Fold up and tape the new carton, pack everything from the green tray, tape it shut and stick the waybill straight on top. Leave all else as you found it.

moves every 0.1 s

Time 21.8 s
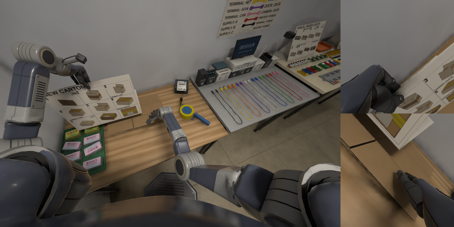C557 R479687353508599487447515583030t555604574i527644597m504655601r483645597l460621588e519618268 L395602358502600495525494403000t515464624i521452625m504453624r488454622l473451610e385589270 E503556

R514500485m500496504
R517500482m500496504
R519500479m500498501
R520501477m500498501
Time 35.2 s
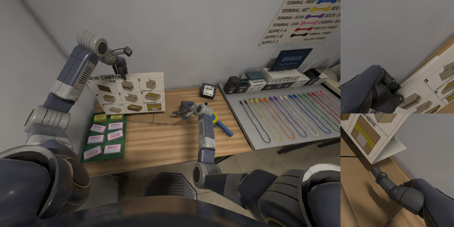C557 R526671365493599512457486589031t605559568i521604625m504606625r487607622l471604602e537629260 L439601377500600494500494400000t515465624i521453625m504454624r487453622l473451610e399583296 E503556

R530500492500504500500 L533498506501504500500 B500507524
R530499491500504500500t502498499 L534498505501504500500 B501507524
R530499491500505500500 L533498505500505500500 B501506523
R529500492500505500500t501499499 L532498505500505500500e515493514 B501506522
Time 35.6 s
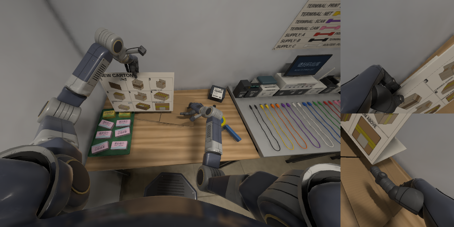C557 R540671362494599513463486592033t606557567i521604625m504606625r487607622l471604602e540630257 L453602380500600494493494400000t515465624i521453625m504454624r487453622l473451610e406582303 E503556

R528500491500505500500t501499499 L532498504501505500500e515493513 B501506522
R526499490500504500500 L530498502500504500500e516495512 B501506522
R525499490500504500500 L529498502500504500500e517497511 B501505521
R524499490500504500500 L527498501501504500500e516497510 B501505519
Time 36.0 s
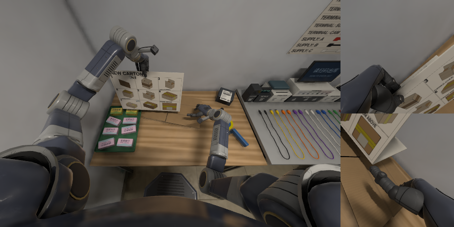C557 R551671358495599513469486594034t607556566i521604625m504606625r487607622l471604602e542631254 L466601382500600494486494401000t515465624i521453625m504454624r487453622l473451610e413580308 E503556

R523500491500504500500 L526498501501504500500e515496509 B500505518
R521500491500503500500 L524498501500503500500e515495509 B500505517
R518499491500503500500 L522498500500503499500e514496508 B501504516
R517499492500503500500 L520499499500503499500r501502499 B501504514
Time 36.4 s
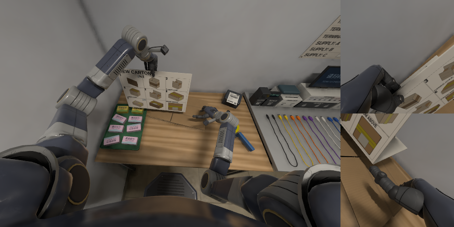C557 R560671355496599513474486596034t607556566i521604625m504606625r487607622l471604602e544632252 L477601384500600495481495402000t515465624i521453625m504454624r487453622l473451610e418579311 E503556

R515500493500503500500 L518499500500503500500 B500504513
R513500493 L516498500 B500503511
R511499493500502500500 L513497498501502500500 B501502509
R510499494 L511498498 B501502508
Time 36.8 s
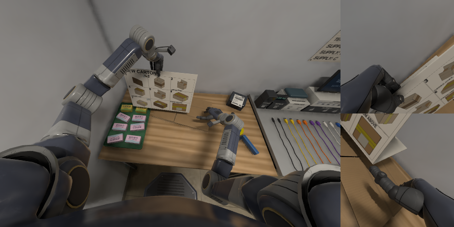C557 R566671352496599513478486597034t607556566i521604625m504606625r487607622l471604602e545632251 L484601384499600495478495403000t515465624i521453625m504454624r488454622l473451610e423578313 E503556

R507500496500501500500 L509499499500501500500 B500502506
R504499497 L506499499 B500501504
R503499498
L501498498
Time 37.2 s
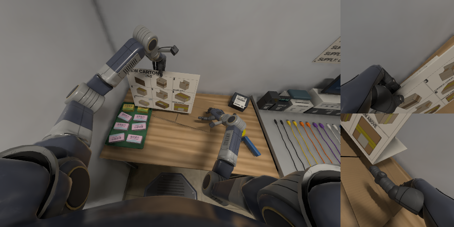C557 R569671351496599513479486597034t607556566i521604625m504606625r487607622l471604602e545632251 L487602384499600495477495403000t515465624i521453625m504454624r488454622l473451610e424578314 E503556

L501498499
hold
hold
hold
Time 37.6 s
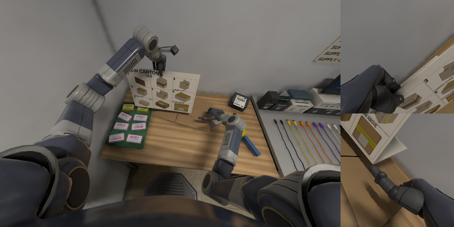C557 R568671351496599513479486597034t607556566i521604625m504606625r487607622l471604602e545632251 L487602384499600495477495403000t515465624i521453625m504454624r488454622l473451610e424578314 E503556

hold
hold
R500498499e499506503 Le502502502
Re499511504 L500497499e503504503
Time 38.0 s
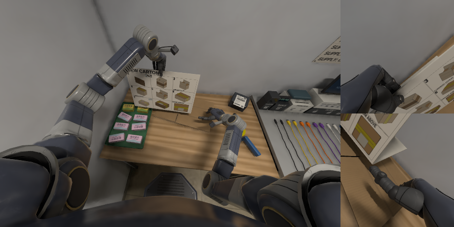C557 R568670351496599513479486597034t607556566i521604625m504606625r487607622l471604602e545632251 L487601384499600495477495403000t515465624i521453625m504454624r488454622l473451610e425577314 E503556

Re498514505 Le503505503
Re498514506 Le503505503
Re498516507 L500498498e503506504
Re497518508 Le504507504
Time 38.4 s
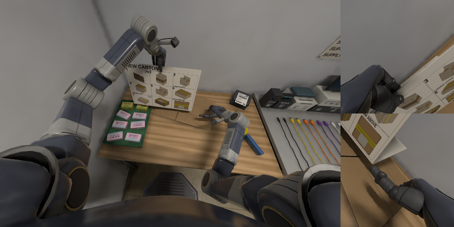C557 R569663351497599514479486597034t607556566i521604625m504606625r487607622l471604602e545632253 L487593384499600495477495403000t515465624i521453625m504454624r488454622l473451610e425573316 E503556

Re497518509 Le504507504
Re497518510 Le504507503
Re497517510 Lt503463480e504507503
Re498515510 Le504506503
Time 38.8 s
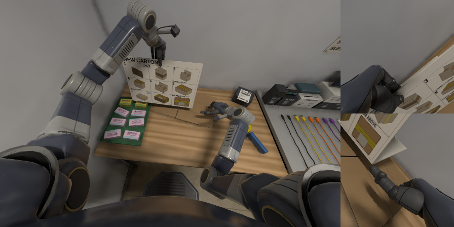C557 R569654351497599514479486597034t607556566i521604625m504606625r487607622l471604602e543631256 L487584384499600495477495403000t515465624i521453625m504454624r488454622l473451610e427567317 E503556

R500500499e498513509 L500499499e504505502
Re498511508 Le504504502
Re499508507 Le503504501
hold
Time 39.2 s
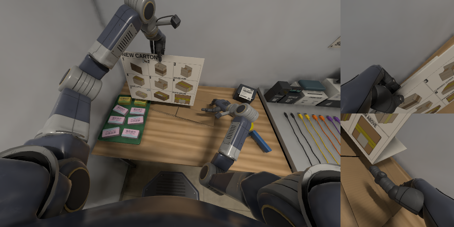C557 R569648351496599513479486597034t607556566i521604625m504606625r487607622l471604602e543630259 L487579384499600495477495403000t515465624i521453625m504454624r488454622l473451610e428564318 E503556

L500499498
L500499498
hold
hold
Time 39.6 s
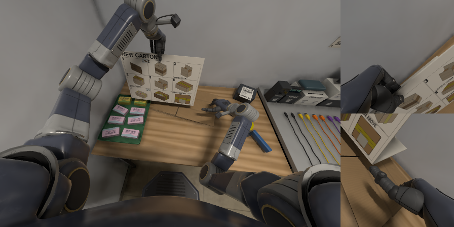C557 R569648351496599513479486597034t607556566i521604625m504606625r487607622l471604602e543630259 L487579384499600495477495403000t515465624i521453625m504454624r488454622l473451610e428564318 E503556

L491497499
R499499500 L480495500500499500500
R494500509502500500500 L471494502
R488502521504500501500 L466494502500499500500
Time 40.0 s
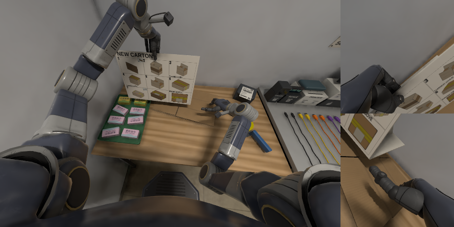C557 R567648353496599515479485597034t607556566i521604625m504606625r487607622l471604602e542630260 L479577385500600495478495403000t515465624i521453625m504454624r488454622l473451610e423564316 E503556

R482505536505500501500 L462493503500499500500
R477507548505500501500 L461492503500499500500
R471508553506500501500 L463492503500499500500e482497492
R468509553506500501500 L465492503500499500500e483495492
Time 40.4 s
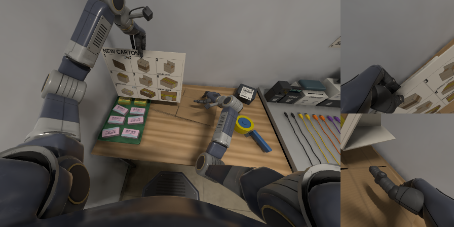C557 R557651373494598521479478595034t607556566i521604625m504606625r487607622l471604602e539626269 L463575386500600495479495402000t515465624i521453625m504454624r488454622l473451610e415564313 E503556

R468509548505500501500 L470493502
R469508543505500500500 L478495501500499500500
R469508540505500500500 L488496500
R466507539504500501500
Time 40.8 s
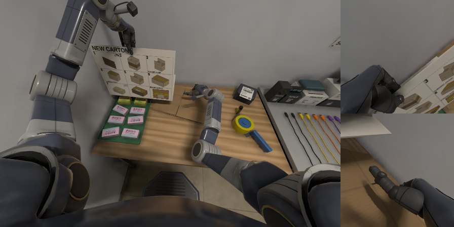C557 R543655393493596527479472594034t607556566i521604625m504606625r487607622l471604602e536619281 L453573388500600494480495402000t515465624i521453625m504454624r488454622l473451610e411563310 E503556

R464508537504501501500e491477528 L501498499
R464510534504500500500
R477514525503500500500
R495518516
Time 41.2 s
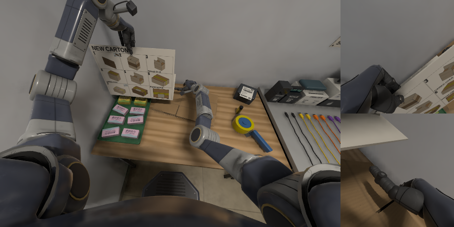C557 R529660408492595531479468593034t607556566i521604625m504606625r487607622l471604602e534609292 L452572388500600494480495402000t515465624i521453625m504454624r488454622l473451610e411563310 E503556

R502519508
R502515503
R501511500 Lt504463480r500501500
R500507498
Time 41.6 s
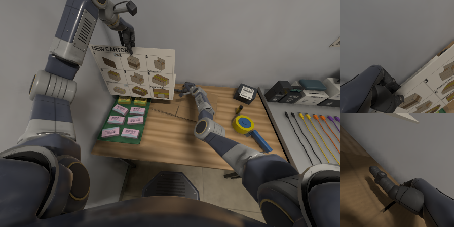C557 R529667411492595532480468592034t607556566i521604625m504606625r487607622l471604602e539605297 L452572388500600494480495402000t515465624i521453625m504454624r488453622l473451610e411563310 E503556

R500502498
Ri501503499
Ri501504498
hold
